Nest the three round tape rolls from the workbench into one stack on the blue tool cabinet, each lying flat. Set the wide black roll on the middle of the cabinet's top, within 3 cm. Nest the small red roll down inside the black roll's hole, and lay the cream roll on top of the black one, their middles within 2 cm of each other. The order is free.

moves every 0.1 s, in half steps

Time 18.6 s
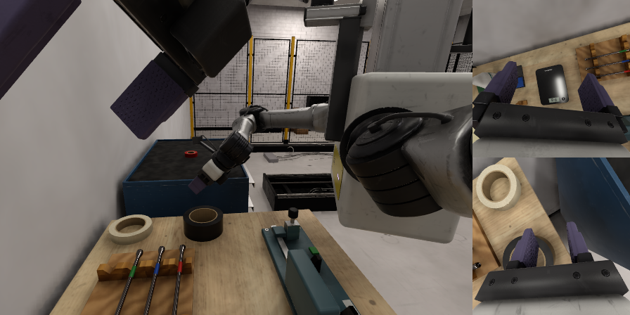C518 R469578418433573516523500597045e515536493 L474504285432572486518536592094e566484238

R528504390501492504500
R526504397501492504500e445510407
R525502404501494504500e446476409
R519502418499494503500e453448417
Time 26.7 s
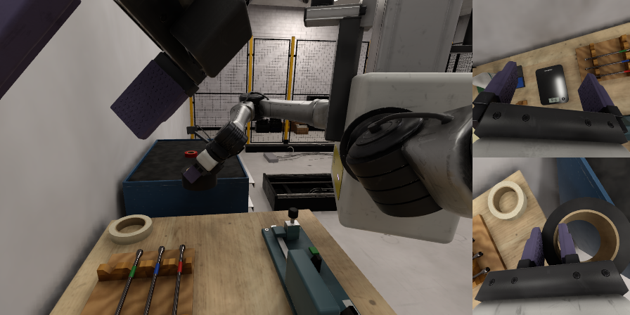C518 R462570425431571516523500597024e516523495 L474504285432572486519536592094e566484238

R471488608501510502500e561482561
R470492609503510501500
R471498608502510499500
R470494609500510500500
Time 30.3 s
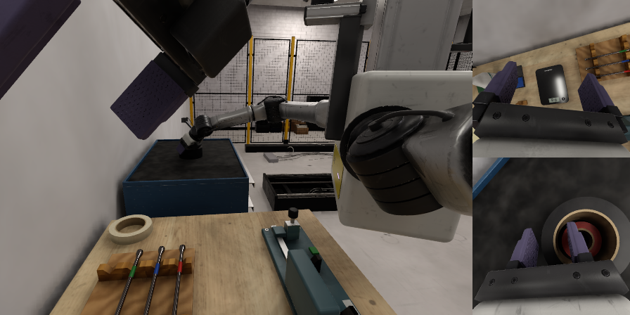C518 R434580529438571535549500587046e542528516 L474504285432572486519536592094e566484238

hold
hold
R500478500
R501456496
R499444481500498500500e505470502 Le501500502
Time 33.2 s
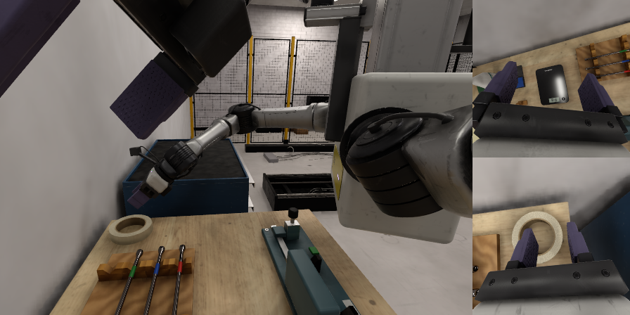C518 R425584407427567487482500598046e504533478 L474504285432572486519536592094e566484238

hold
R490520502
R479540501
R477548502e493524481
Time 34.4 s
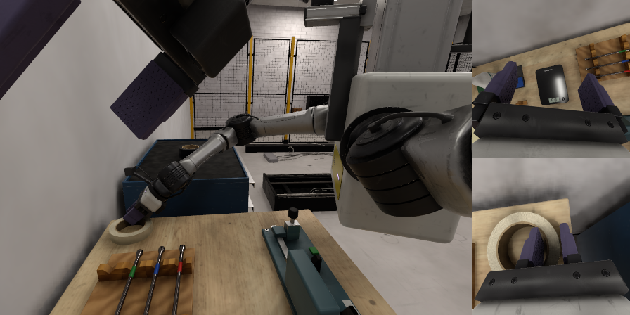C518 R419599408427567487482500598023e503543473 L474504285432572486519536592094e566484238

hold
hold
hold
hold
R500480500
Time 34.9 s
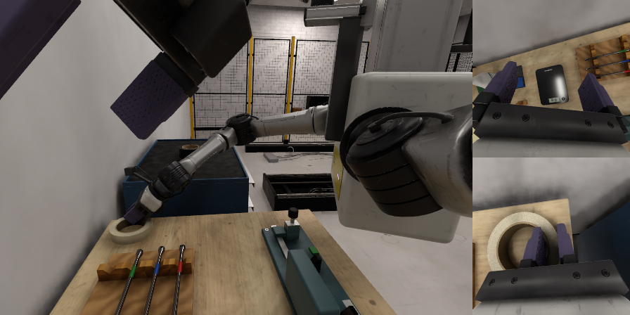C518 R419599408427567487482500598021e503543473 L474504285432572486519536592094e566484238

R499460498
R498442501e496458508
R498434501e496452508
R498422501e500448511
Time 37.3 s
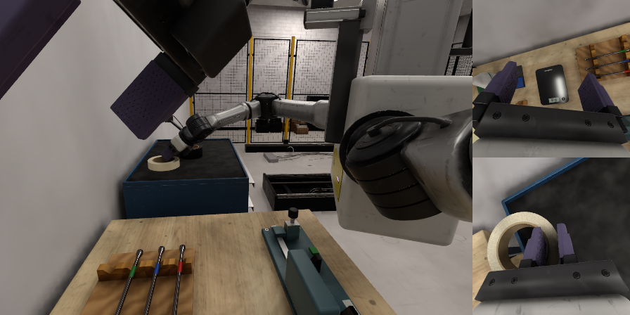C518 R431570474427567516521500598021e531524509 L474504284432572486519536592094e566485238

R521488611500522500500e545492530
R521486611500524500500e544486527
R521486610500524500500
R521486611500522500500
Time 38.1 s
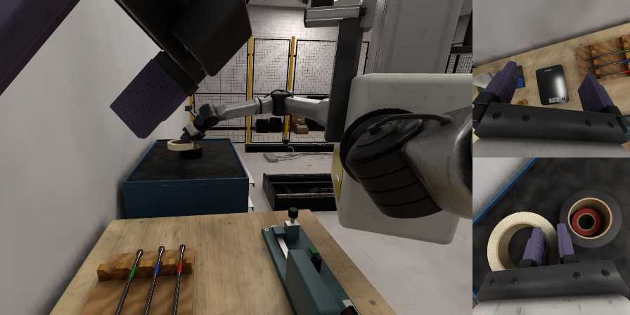C518 R440565520436567538551500586021e548522519 L474504284432572486519536592094e566484238

R522500607500518500500e528504511
R521498603500516500500e518506508
R518498596500514500500e513504506
R515500582500512500500e510500503
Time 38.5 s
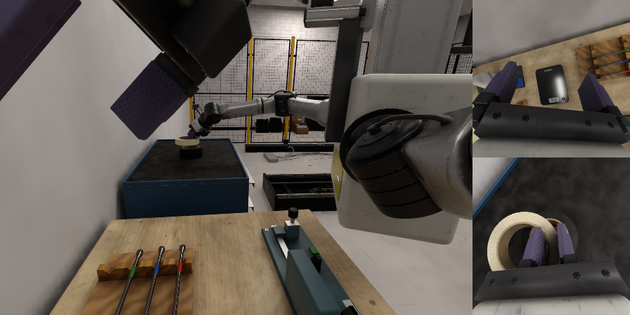C518 R444565541441567544560500580021e553523521 L474504285432572486519536592094e566484238

R513500565501508502500
R509500537
R504500511500502500500
R500500500
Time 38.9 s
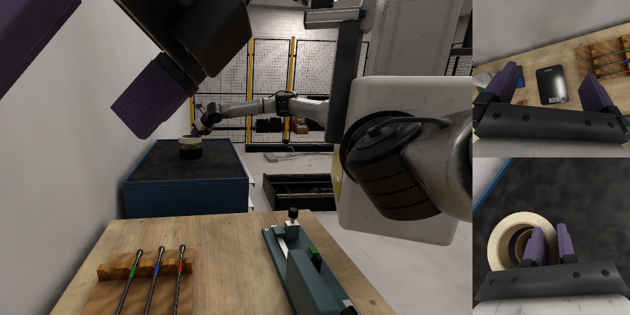C518 R446565548442567546562500578021e554523521 L474504285432572486519536592094e566485238

hold
R500502500
R500514500
R501526497
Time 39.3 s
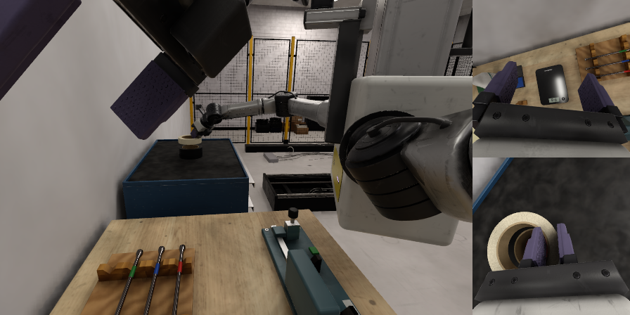C518 R446567548442567546562500578021e553523521 L474504285432572486519536592094e566485238

R501530497
R499524498
R500518500
R500514500500500500525
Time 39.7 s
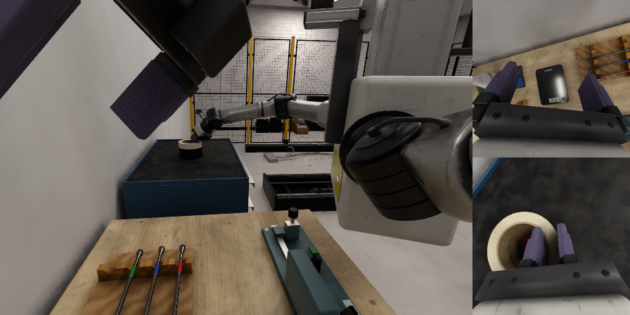C518 R446572548442567546562500578021e553525521 L474504285432572486519536592094e566485238

hold
hold
hold
hold
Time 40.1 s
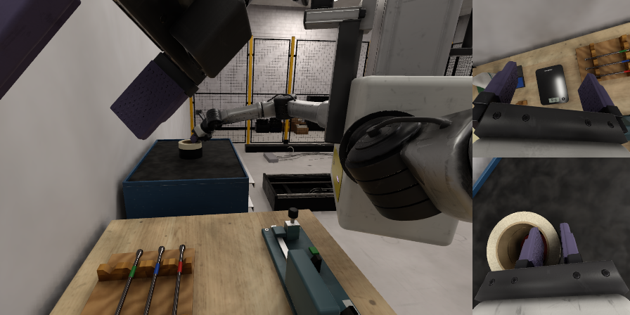C518 R446572548442567546562500578033e553526521 L474504285432572486519536592094e566485238

hold
hold
hold
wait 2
R500482500
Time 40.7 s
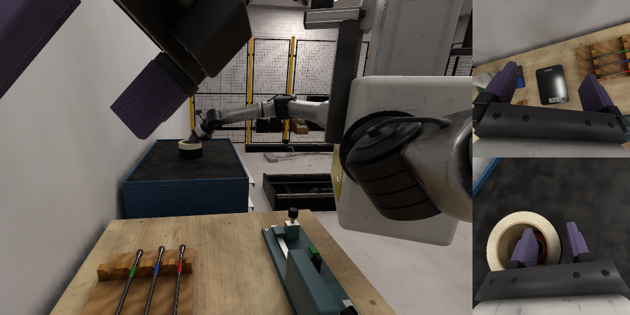C518 R446572548442567546562500578046e553526521 L474504285432572486519536592094e566485238

R500464500
R502448499
R507442495500500500540
R519434487500500500540e522472507
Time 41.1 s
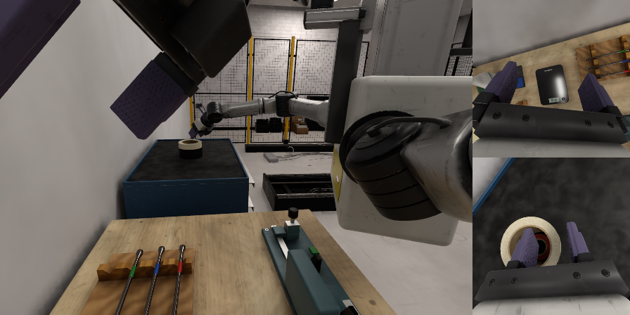C518 R447563547442567546562500578046e555523521 L474504285432572486519536592094e566485238

R530434476500500500540e533468509
R541440468500500500540
R548448461500500500540
R545454465500500500540
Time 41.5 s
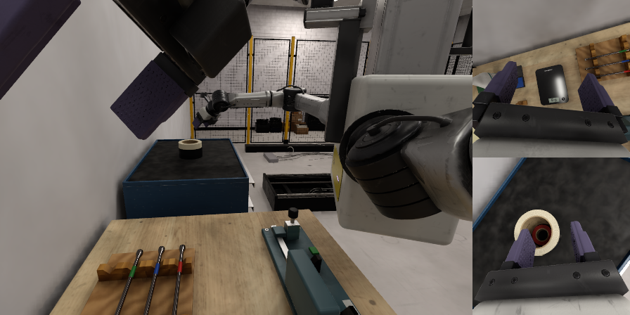C518 R455550541442567547562500578060e563517524 L474504285432572486519536592094e566485238

R536462470500500500533
R521478482
R508492493
hold
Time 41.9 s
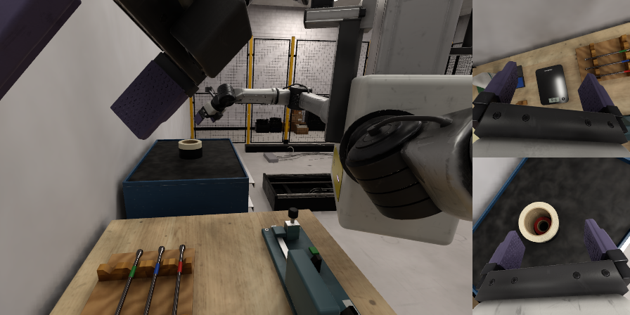C518 R460545537442566547562500578094e568516525 L474504285432572486519536592094e566485238

hold
hold
hold
hold
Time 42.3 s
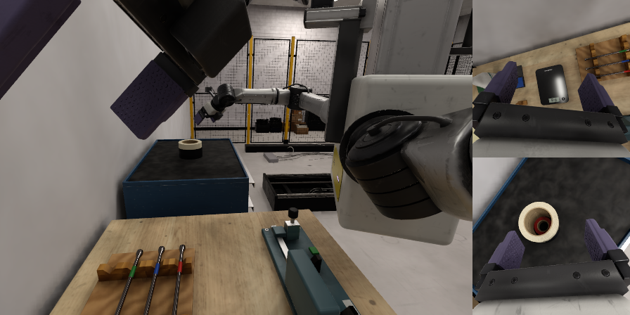C518 R460545537442567547562500578093e568516525 L474504285432572486519536592094e566484238

hold
hold
hold
hold
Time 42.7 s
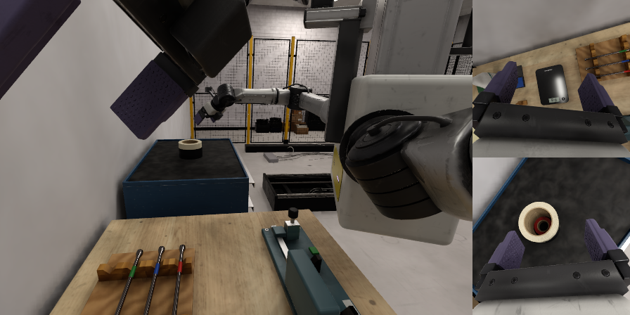C518 R460545537442567547562500578093e568516525 L474504285432572486519536592094e566484238

done
